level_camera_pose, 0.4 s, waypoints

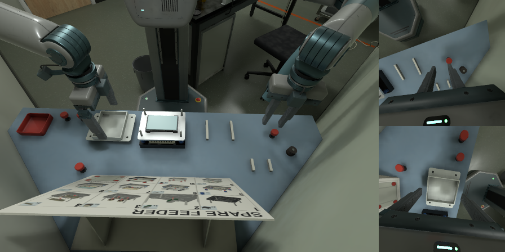R -256 508 371, 0 100 0, 2 0 100, 128. L 278 486 351, -1 100 0, 98 1 -20, 39. Base. Camera 578, 2 83 56, 100 -2 0
R436627343500600500502500600128 L570622338499600500598501480039 B500500500

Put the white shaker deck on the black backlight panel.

L577629338500600500599500486039
